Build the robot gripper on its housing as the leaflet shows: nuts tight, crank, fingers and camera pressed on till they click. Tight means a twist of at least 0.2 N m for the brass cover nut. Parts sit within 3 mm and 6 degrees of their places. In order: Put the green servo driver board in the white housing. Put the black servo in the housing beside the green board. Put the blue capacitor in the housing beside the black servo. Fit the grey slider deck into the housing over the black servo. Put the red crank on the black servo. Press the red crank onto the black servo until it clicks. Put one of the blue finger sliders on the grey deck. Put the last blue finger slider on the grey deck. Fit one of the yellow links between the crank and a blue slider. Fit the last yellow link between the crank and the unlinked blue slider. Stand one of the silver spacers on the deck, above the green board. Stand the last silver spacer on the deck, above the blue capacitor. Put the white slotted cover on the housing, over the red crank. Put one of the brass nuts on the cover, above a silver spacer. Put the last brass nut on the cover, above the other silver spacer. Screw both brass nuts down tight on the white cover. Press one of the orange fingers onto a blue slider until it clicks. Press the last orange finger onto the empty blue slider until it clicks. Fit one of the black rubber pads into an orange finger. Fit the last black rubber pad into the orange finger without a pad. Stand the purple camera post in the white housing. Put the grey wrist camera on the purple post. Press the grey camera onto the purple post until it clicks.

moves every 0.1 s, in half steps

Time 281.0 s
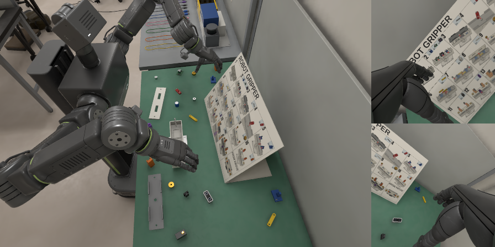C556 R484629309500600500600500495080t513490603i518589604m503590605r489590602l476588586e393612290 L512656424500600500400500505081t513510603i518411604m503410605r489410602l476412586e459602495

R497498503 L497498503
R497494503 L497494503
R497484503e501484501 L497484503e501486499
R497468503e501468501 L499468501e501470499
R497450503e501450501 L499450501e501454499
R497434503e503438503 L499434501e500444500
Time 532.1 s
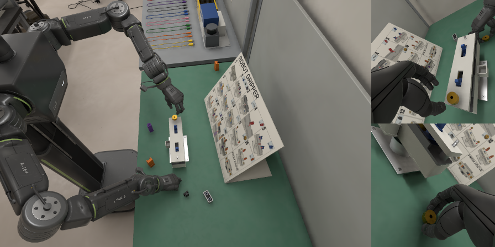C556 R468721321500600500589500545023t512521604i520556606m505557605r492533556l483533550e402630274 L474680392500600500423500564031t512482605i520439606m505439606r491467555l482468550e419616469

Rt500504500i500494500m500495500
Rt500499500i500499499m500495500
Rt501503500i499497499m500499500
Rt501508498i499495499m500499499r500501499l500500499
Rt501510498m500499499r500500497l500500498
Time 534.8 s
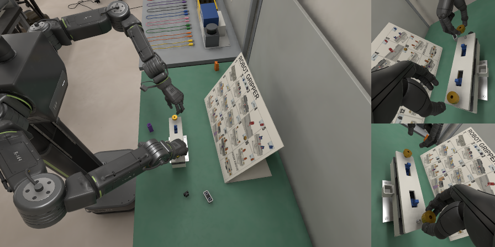C556 R478687341500600499564501577018t512522604i521553606m505553605r492536547l482535543e411614279 L474680392500600500423500564031t512482605i520439606m505439606r491467555l482468550e419616469

hold
hold
hold
hold
R494504500
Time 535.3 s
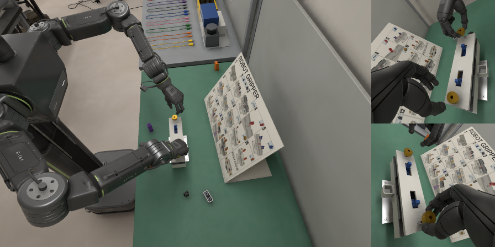C556 R478688342500600499564501577018t512522604i521553606m505553605r492536548l482535543e411615280 L474680392500600500423500564031t512482605i520439606m505439606r491467555l482468550e419616469

R493506499
R493508499
R494508500
R496508501
R496508501
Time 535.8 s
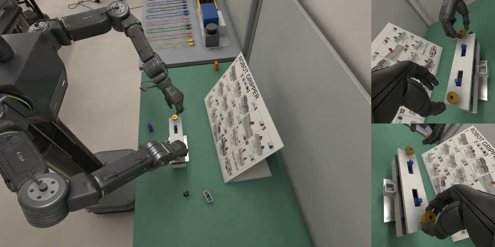C556 R477690341500600499564501577018t512522604i521553606m505553605r492536548l482535543e411616280 L474680392500600500423500564031t512482605i520439606m505439606r491467555l482468550e419616469

R496510501
R496512501
R497512503
R497510503
hold
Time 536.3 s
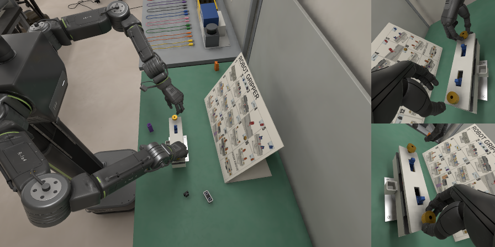C556 R477693341500600499564501577018t512522604i521552606m505553605r492536548l482535543e411617280 L474680392500600500423500564031t512482605i520439606m505439606r491467555l482468550e419616469

hold
hold
L500500500500514500500t500501500
L503502500500528500500
L504506499500544500500
Rt501510498 L503510500500552500500
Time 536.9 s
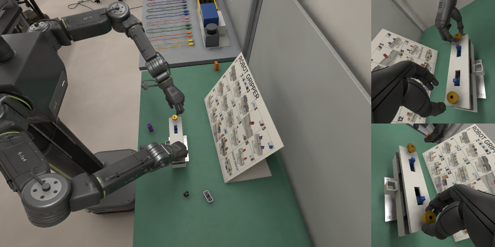C556 R477693341500600500564500577018t512522604i521552606m505553605r492536548l482535543e411617280 L475681392500600500433500574032t512483605i520439606m505439606r491467555l482468550e419617469

Rt501511497i499494498 L501512501499548499500
Rt501512497i498493498m500497499 L499510501499538499500
Rr499500499 L499506501499524499500
hold
Ri499493498
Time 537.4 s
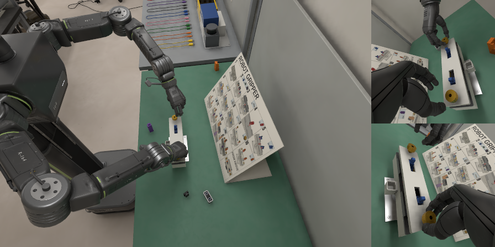C556 R477693341500600500564501577018t512522604i520552606m505553605r491536547l482535543e411617280 L475683392500600500449500586032t512483605i520439606m505439606r491467555l482468550e419621469

hold
hold
hold
L487516496
L480532492
L479546490
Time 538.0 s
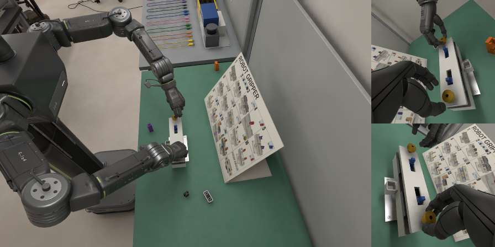C556 R477693341500600500564500577018t512522604i520552606m505553605r491536547l482535543e411617280 L474684391500600500450500586032t512483605i520439606m505439606r491467555l482468550e419622469

L484550493e501518490
L492544497501500499500e501516490
L496536501
hold
L497512503500500500500
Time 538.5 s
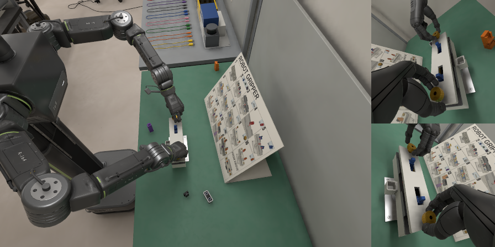C556 R477693341500600500564500577018t512522604i520552606m505553605r491536547l482535543e411617280 L473693390500600500450500586032t512483605i520439606m505439606r491467555l482468550e419625467

hold
hold
hold
R497500500501502499500t501509498i499495498 Lt501496500i500503500m500504500
R496500499501506499500t500503500i500498500m500499500 L497498500500504500500t501494500i500506500m500506500
R496500499500526500500t500501500i500499500 L497498500500518500500t500494500m500506500
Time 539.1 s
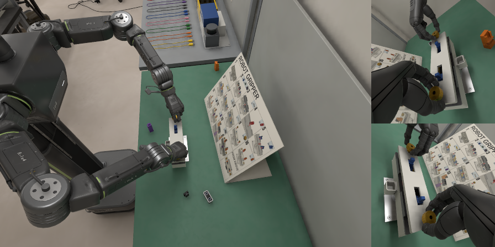C556 R477693341500600500564500576018t512522604i520553606m505553605r491536547l482535543e411617280 L473693390500600500450500587026t513480605i520442606m505442606r491467555l482468550e419625467

R494500500499550501500t500501500i500499500m500499500 L497498500500536500500t500498500i500501500m500502500
R493500501499580501500 L499498501500558500500t500495498i500502499m500503498l500500499
R496500501500602500500 L499500501500574500500t501489497i499505498m500506497r500500498l501500498
R497498500500620497500 L497498500500588500500t501484495i499508498m500508497
R500498500500632494500i499497499 L496498499499596499500t501486496i499508498r500500497l501499498
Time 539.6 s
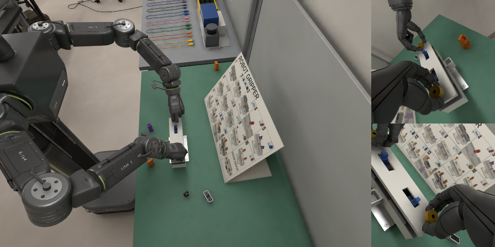C556 R477694341497600499595503531020t512522604i521554606m505557606r491536547l482535543e411617280 L473693391500600501489499599018t514475604i520444605m505445605r491467554l482467548e419632464

R501496499500638494500t500502500m500494498 L496496499497600500500t500487496i499509498l501500498
R500496500500638494500i499496499m500493497e551524565 L494498500497600500500r500500498l501500498e522508392
R499496501500610494500 L494498500497580500500r500500498l500500498
R496496501499570496500i499495499m500494498
R496496501t501503499m500494498 Lt500486496i499507498r500500498l500500498
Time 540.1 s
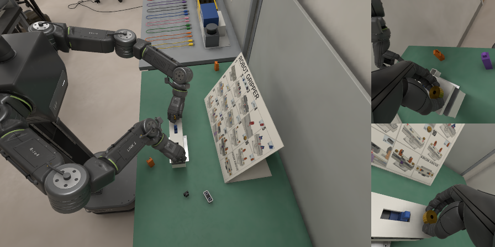C556 R477693341500600501592500460019t511522605i521553606m505553605r491536547l482535543e418622288 L473693390500600500540500592017t513476604i520445605m505446605r492467551l482467545e422634448

Rt502504499i498496499
Lr500499498l500499498
Rt502505499i499495499
Rt502506499
R494496503499492501500t502502499i499499498m499499498e501494501 L496498501500492500500t500490498i499504499m500504499
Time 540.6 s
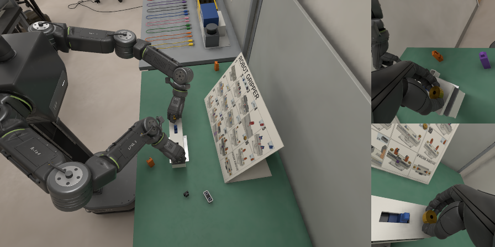C556 R477693341500600501590500457018t511522605i520553606m505553605r491536547l482535543e419622289 L473693390500600500542500591018t513476604i520445605m505446605r492466548l482466543e422634447

R496498504499466501500t502499499i499502498m499502498e490488484 L496498501500468500500t500498500i500501500m500501500
R497498503500434500500i499503498m499503498 L496498501501434499500t500501500i500499500m500499500
R497498503500396500500t501498499m500503499e463482452 L496498504501396499500t500501500i500498500m500498500
R497498500500372500500t499498500i500502500m500502500 L496498504500372500500t501501500i500498500m500498500
R496498499500366500500t499498501i501502502m501502502 L496496501497366500500t501502500i500497500m500498500
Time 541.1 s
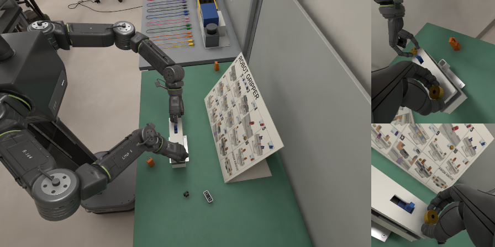C556 R477694341498600499600502508025t513520604i520557604m504557603r491536547l482535543e414619284 L473693391500600503491497600023t513478605i520442605m505443605r492466548l482466543e420632459

R496498499501370499500 L494496500494372497500m500498500
R499496499503382497500e501442501 L493496499494384497500e497446534
R503494500504396496500e507470507 L492496497493396499500t500501500m500498500r500500502l500500501
R507490499504406496500 L493496499493406499500r500500503l500501503
R507490499504412496500 L496494499494410497500
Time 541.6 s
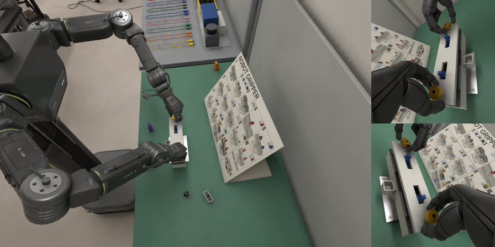C556 R477694341499600498569502573027t512519604i520558606m505558605r491536547l482535543e412613281 L472693391499600501427498568027t513480605i520441605m505441605r492466551l482467545e419623467

R503494500503400497500i500501500r500499501l500500501 L499496499497400497500t500501500l501501504
R499496501504378499500i500502499m500501500r501498503l500499503 L500496497500378497500r500500502
R497496503504358499500r500499505 L501498499500358497500l500500503e519528429
R497496506506344500500l500500503e563556590 L500498500500344497500r500500502e529492394
R496494507506368500500r500500502l501499503 L499496501500368494500r500500502e531468392
